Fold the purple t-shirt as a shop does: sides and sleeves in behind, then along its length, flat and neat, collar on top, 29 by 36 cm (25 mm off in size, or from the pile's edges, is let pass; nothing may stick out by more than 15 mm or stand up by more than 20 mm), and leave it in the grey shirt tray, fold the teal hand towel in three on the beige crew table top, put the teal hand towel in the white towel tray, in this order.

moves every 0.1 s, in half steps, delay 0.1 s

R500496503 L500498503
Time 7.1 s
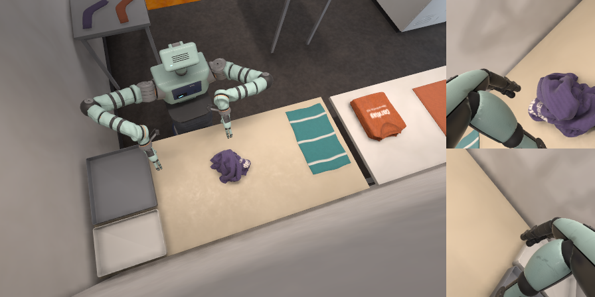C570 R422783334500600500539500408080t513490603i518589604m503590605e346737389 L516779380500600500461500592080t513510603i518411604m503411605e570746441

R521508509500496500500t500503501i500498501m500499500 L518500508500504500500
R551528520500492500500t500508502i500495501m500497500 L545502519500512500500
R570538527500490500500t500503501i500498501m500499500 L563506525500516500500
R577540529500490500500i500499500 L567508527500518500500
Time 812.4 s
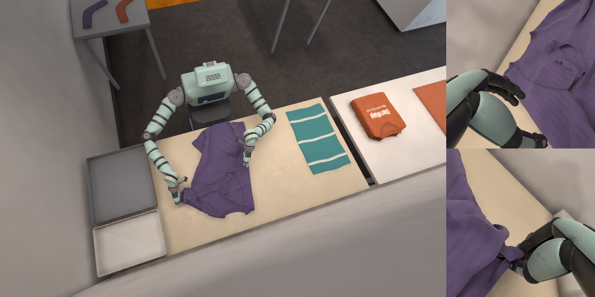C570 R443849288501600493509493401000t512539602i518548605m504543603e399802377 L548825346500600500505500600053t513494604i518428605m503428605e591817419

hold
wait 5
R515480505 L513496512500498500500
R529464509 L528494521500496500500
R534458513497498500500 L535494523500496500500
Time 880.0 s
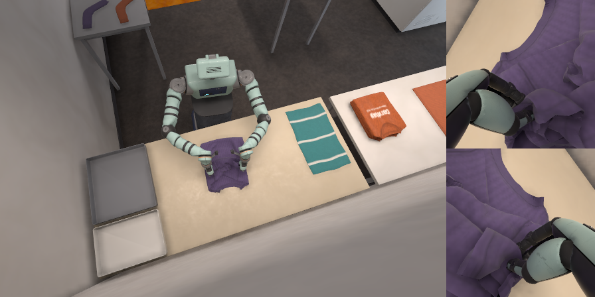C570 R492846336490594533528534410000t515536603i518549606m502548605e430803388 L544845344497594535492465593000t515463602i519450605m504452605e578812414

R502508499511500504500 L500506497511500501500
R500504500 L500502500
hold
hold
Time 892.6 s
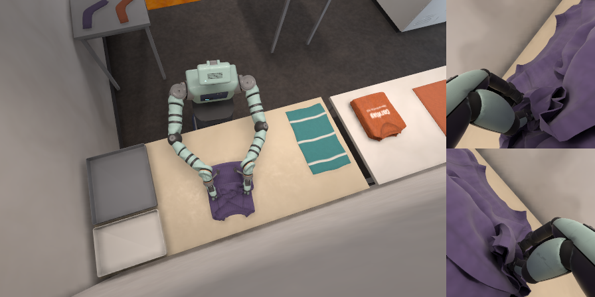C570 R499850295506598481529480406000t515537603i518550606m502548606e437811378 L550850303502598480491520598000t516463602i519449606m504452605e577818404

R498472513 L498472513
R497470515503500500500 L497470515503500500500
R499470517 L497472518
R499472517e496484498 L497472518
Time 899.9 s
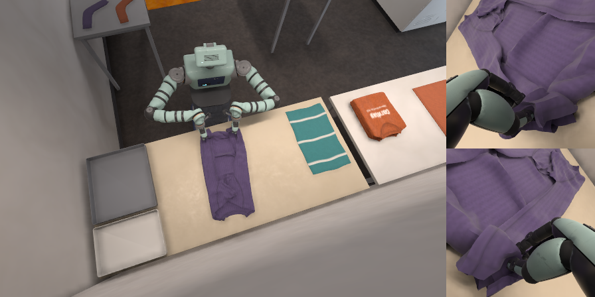C570 R480840397493597525529526408000t515537603i518550606m502548605e402795414 L531840409498596526491474596000t516463602i519449606m504452605e598808447

R501504507 L498506507503500500500
hold
hold
hold
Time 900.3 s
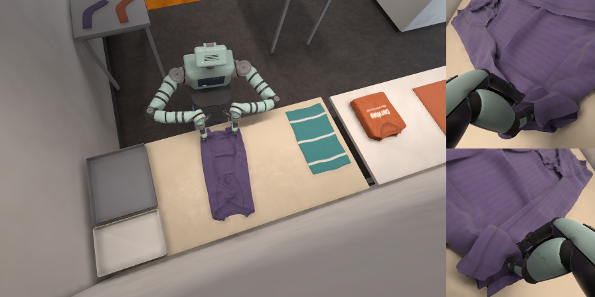C570 R481841398492596526529528408000t515537603i518550606m502548605e402795414 L531841409498596527491472596000t516463602i519449606m504452605e598809447

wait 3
R498484504 L500484503
R498472504501500502500 L501472504503500500500
R498472504 L500472506e497488497
R500478503503500500500 L500476503
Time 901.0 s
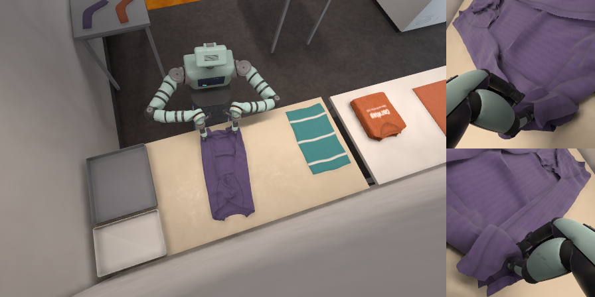C570 R480837398492596527528528408000t515537603i518550606m502548605e402792414 L531837410497596529491471595000t516463602i519449606m504452605e598806447

R498482501503500500500 L500482503503500500500
R498486501 L500488503
R498490501501500502500 L501490502
R498494501504500502500 L501494502503500500500
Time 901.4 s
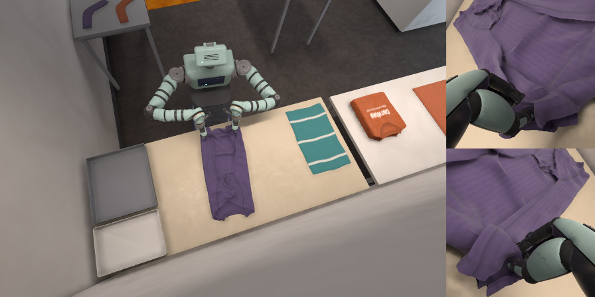C570 R480835398491595528528530409000t515537603i518550606m502548605e403790414 L531835410497595530491470595000t516463602i519449606m504452605e598803447

R500500500504500502500 L500500500506500500500
R502506499504500502500 L500506500506500500500
R502514499506500500500 L500514497506500500500
R502520496506500500500 L500520494506500500500
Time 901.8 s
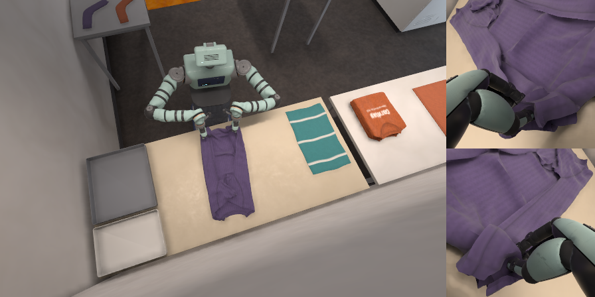C570 R480836398490594532528533410000t515537603i518550606m502548605e403791414 L531836410497594534491466594000t516463602i519449606m504452605e597804446

R500522494504500502500t503529482 L500522494504500499500
R500522494504500502500e509526495 L502522496504500499500
R502518493504500502500 L500518494504500502500
R502516493504500502500 L501516492504500502500
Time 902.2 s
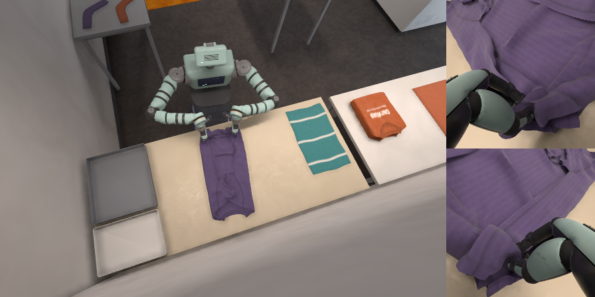C570 R480841396489593536527537411000t515537603i518550606m502548605e405795413 L532841408497593538491462592000t516463602i519450606m504452605e597808446

R502514490504500502500 L502514490503500500500
R502514490504500502500 L502514490503500500500
R501514489503500500500 L502514490506500500500e487524498
R502516487503500500500 L502514487
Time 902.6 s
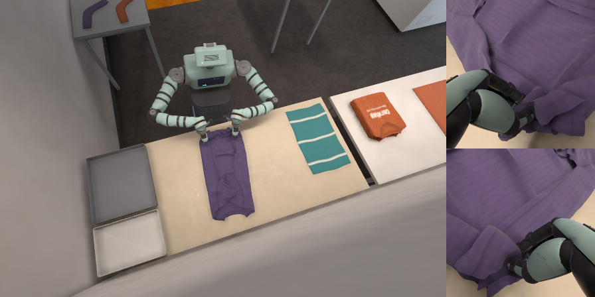C570 R481845393488591539527541413000t515537603i518549606m502548605e406798412 L532845405496591541492459591000t516463602i519450606m504452605e595812446

R502514487504500502500 L501514486503500500500
R501512486504500502500 L504512486503500500500
R501506492 L502506493
hold
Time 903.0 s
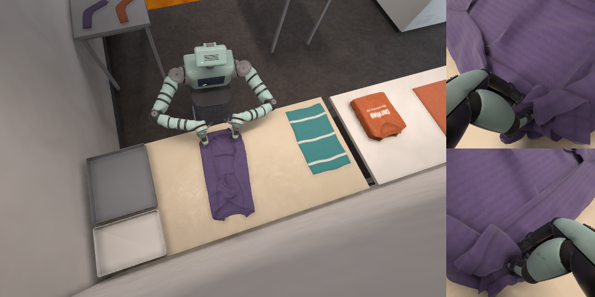C570 R481849390487590542527544414000t515537603i518549606m502548605e408800412 L533849402496590543492456590000t516463602i519450606m504452605e593815445

L500498503500500500500
hold
hold
R498500513494500500500 L498498513494500500500
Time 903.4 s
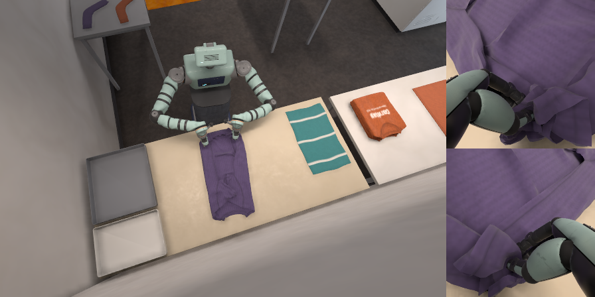C570 R481849390487590542527544414000t515537603i518549606m502548605e408800412 L533849402496590543492456590000t516463602i519450606m504452605e593815445

R495502525489500496500 L497500524489500499500
R495500531488500495500 L495500528486500499500
R496500529486500496500 L495500528486500499500
R497502527487500498500 L495502525487500498500
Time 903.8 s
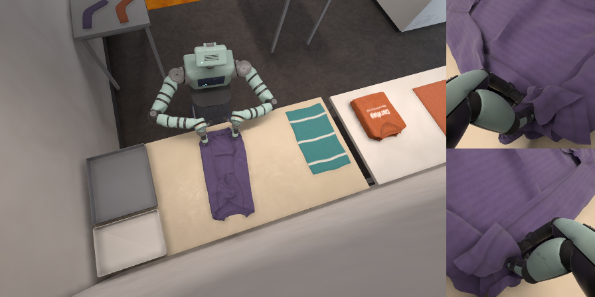C570 R481850395490594533528534410000t515537603i518549606m502548605e404801413 L532850407497594534492466594000t516463602i519449606m504452605e596816448

R495502525489500496500 L495502522487500498500
R495500525489500496500 L495500522489500499500
R497500524488500495500 L497500524489500499500
R497500518486500496500 L497500521487500500500
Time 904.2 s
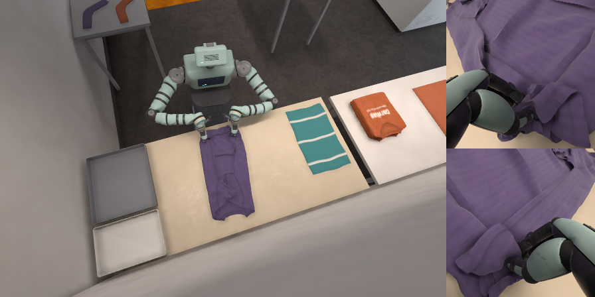C570 R480851400492597525529526408000t515537603i518550606m502548605e401801415 L531851411498596526491474596000t516463602i519449606m504452605e598817450

R497500515487500498500 L497500518486500499500
R499500514489500496500 L497498515487500498500e502516509
R499498511489500496500 L498498513489500499500t502473484e501518507
R498498507493500498500 L498498513490500501500t501480490i498519492m500508496
